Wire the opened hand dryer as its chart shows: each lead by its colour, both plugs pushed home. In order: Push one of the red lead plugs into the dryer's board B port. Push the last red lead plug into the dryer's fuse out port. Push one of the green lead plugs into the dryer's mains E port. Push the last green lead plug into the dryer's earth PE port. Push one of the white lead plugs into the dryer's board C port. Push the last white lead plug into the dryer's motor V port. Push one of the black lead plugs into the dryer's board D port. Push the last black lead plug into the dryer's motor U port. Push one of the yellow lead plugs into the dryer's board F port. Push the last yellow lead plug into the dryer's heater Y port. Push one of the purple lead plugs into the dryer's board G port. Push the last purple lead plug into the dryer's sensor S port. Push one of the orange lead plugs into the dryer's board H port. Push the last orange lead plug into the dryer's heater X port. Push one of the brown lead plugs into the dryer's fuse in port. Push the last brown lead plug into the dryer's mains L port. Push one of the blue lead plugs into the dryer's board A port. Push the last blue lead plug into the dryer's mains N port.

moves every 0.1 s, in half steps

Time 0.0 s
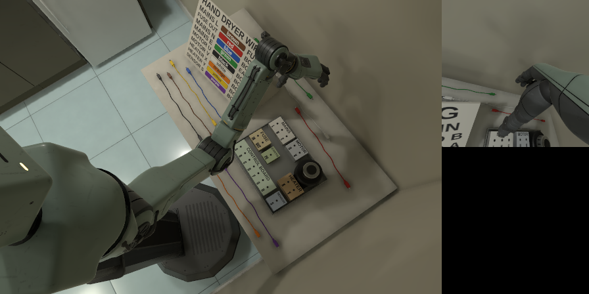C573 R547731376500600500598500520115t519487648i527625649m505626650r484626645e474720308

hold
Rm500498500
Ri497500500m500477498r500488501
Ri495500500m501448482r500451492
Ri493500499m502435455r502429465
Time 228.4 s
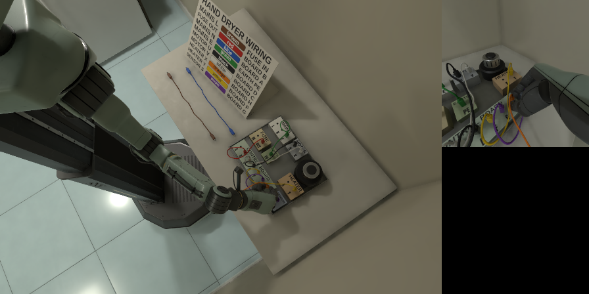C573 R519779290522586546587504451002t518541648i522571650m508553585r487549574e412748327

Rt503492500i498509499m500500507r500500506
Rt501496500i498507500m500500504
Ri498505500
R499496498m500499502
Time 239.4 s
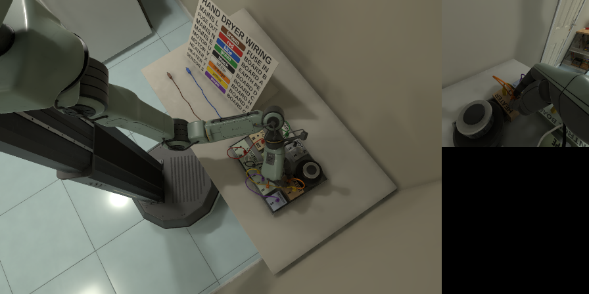C573 R538776298546585473452499413000t518544648i522568651m508554576r486552567e440743334

Rt505534485i507466483
R501502502t504527489i505473488m500500502r500499502
Rt502510496i502490495m500499506r500497507
Rt501495500i499505499m500500508r500498509
Rt501492500i499508499m500499510r500500508
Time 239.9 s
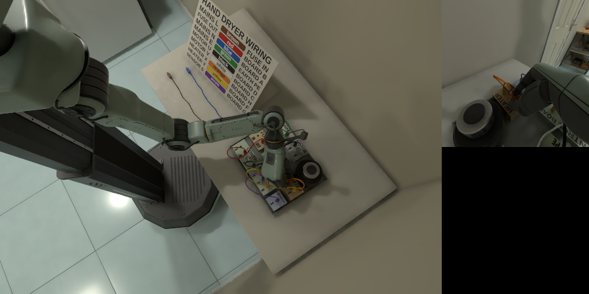C573 R538776298545585473452499413000t519542648i522571650m508553582r487549574e440743334

Rt501491501i498508500r500499507
Ri499507501m500499505
Rt500498500
Rt500501500m499500502
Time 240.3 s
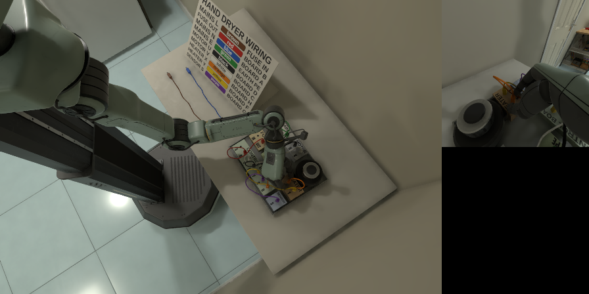C573 R538776298545585473452498413011t519535649i520578650m508552589r487548580e440743334

R497482502
R493456507
R486430511i500499500
R481412512i500498500
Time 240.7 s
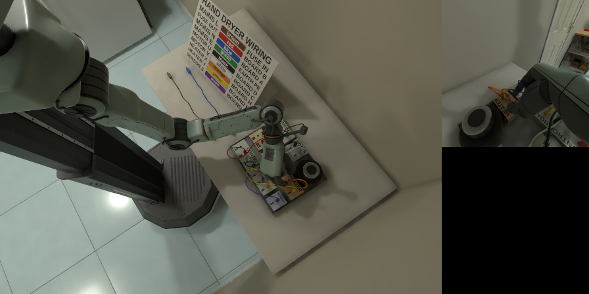C573 R536764300546585474452499412010t519536649i521578650m508552590r487548580e440743335

R485396509498498501500
R493386511498492501500i500498500
R493400528495476503500
R489426547489458509500
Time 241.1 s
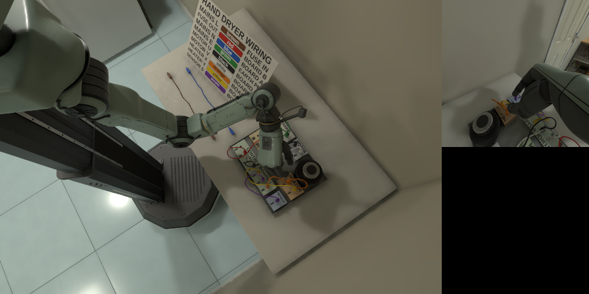C573 R534742305547585478464495407009t519536649i521576651m507552590r487548580e442742336

R478450560484446512500
R468468567483440515500
R464478567483438518500
R463482562483438518500
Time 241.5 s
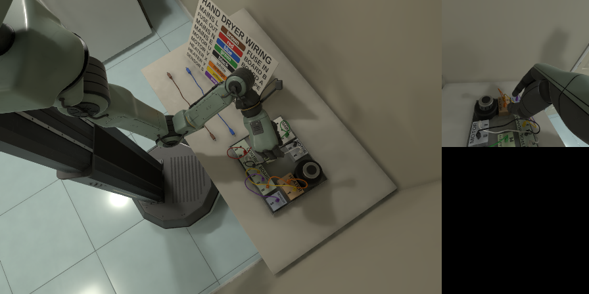C573 R528736318545588486503483401009t519536649i521576650m507552590r487548580e432745338

R465488561483438518500
R466496563481438519500
R470502565481436519500
R474506565483436518500
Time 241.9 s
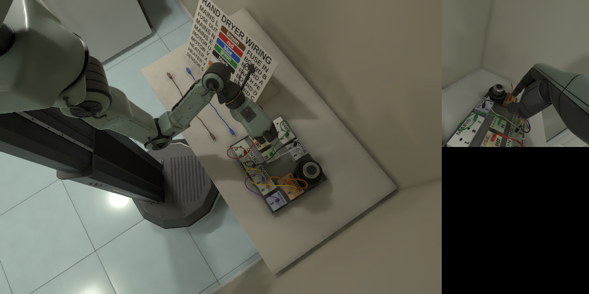C573 R519734334535593493556473422009t519536649i521576650m507552590r487548580e420748336

R474512565483436515500
R475518567485436514500
R476522569488436515500
R476524569490436513500
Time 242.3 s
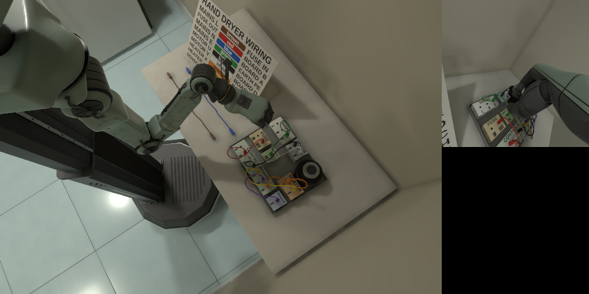C573 R513738349527596497588474460009t519536649i521576650m507552590r487548580e411748333

R474528568490438513500
R469534568490438511500
R464534567492436510500
R455532565492436510500
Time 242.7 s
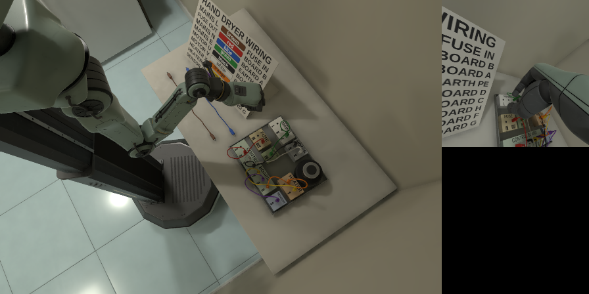C573 R507744362521598499598479502009t519536649i521576650m507552590r487548580e405749330

R452532560491436508500
R452532555491434505500
R448528553490434504500
R446522550491434501500
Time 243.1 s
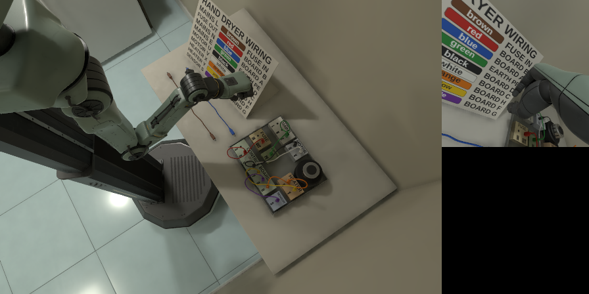C573 R495751375517598499582486555009t519536649i521576650m507552590r487548580e399748328

R446518545492432498500
R447520540492432495500
R448520537494432494500
R443520537496432493500
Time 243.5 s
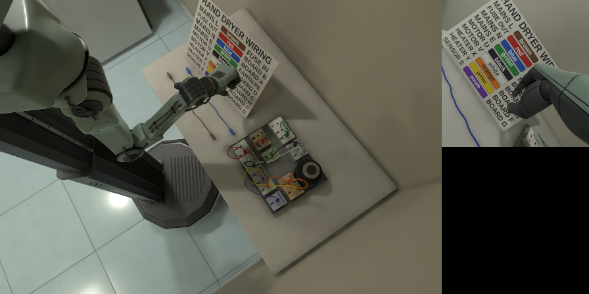C573 R483755384522597502543488589009t519536649i521576650m507552590r487548580e395748326

R443522537498432492500
R444522539500432493500
R444522539502432492500
R443526537505434492500
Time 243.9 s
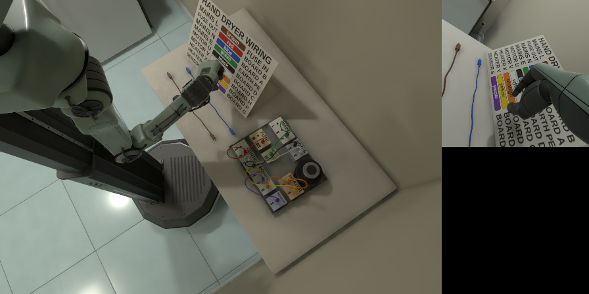C573 R471759393526595514493487599009t519536649i521576650m507552590r487548580e393747325

R440528537507434493500
R438530536507434493500
R438530536510436494500
R438530536514436492500
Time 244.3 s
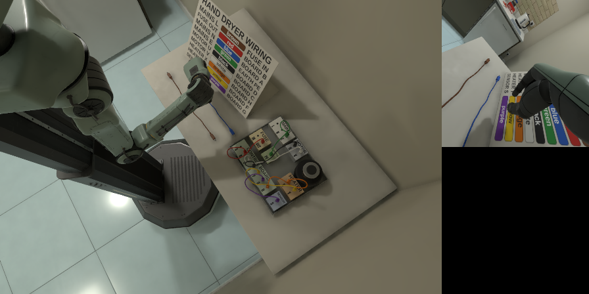C573 R457766402522592532446484583009t519536649i521576650m507552590r487548580e394748325

R438528533515436491500
R439524530517436490500
R438524529519436488500
R438526529520438487500
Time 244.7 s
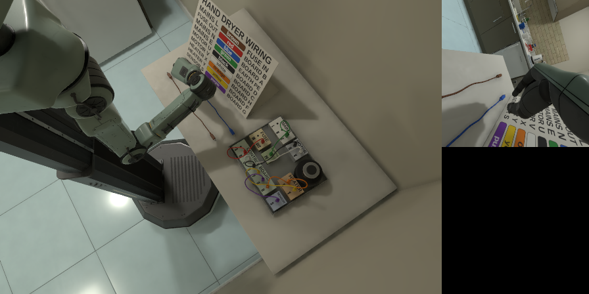C573 R443771410511585552412483545009t519536649i521576650m507552590r487548580e397748325

R437524524524438485500
R438520522527438486500
R442516519527442486500
R446516519526448489500
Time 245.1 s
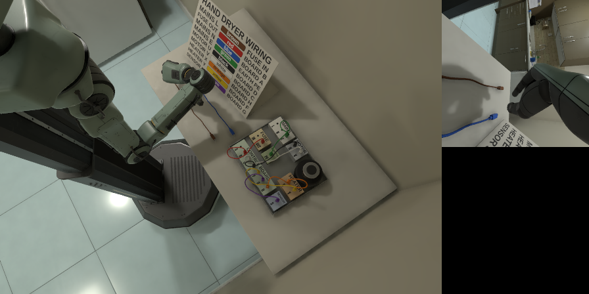C573 R430774416493572569400491500009t519536649i521576650m507552590r487548580e399748325

R448516515524454490500
R453516512521462492500
R465522508516470495500
R478528506512480497500
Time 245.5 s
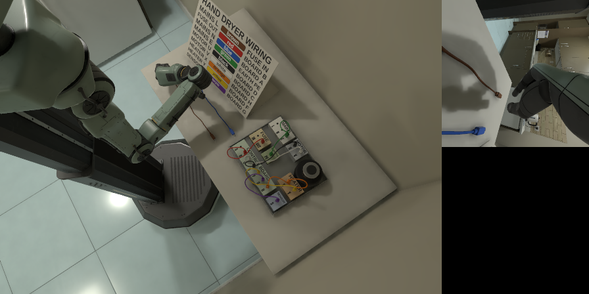C573 R420778418478563575404499473009t519536649i521576650m507552590r487548580e401748326

R490520504506490499500
hold
hold
R501512494
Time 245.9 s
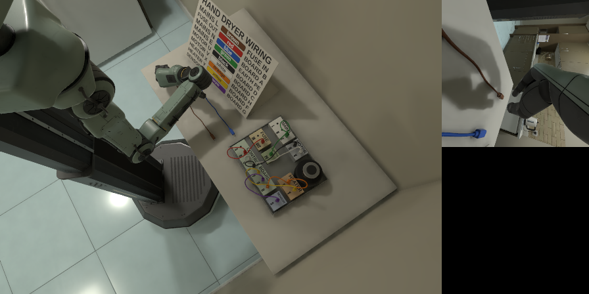C573 R419780419476561575404500470009t519536649i521576650m507552590r487548580e402748326

R504524491
R502530492
R501530494
R502526496
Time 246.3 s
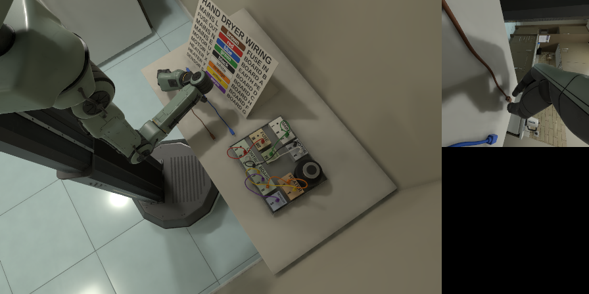C573 R420786417476561575404499470009t519536649i521576650m507552590r487548580e401748325

R502518499t500502500i500497500
R500508500t500505500i501494500
Rt500505500i501494500
Rt500505500i501493500
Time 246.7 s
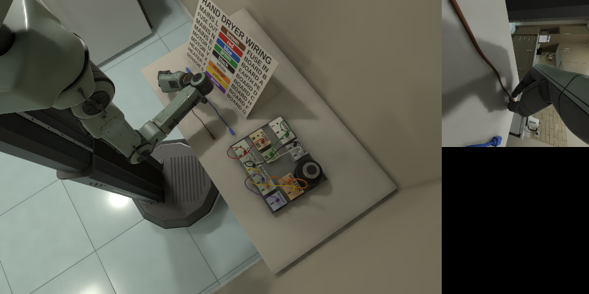C573 R420788417476561575404499470004t520540649i521573651m507552590r487548580e401748325

Rt500505500i501492499
Rt500505500i501491499
Rt501512496i503485495m500500498r500501498
Rt503524490i505474489m501499496r500500496
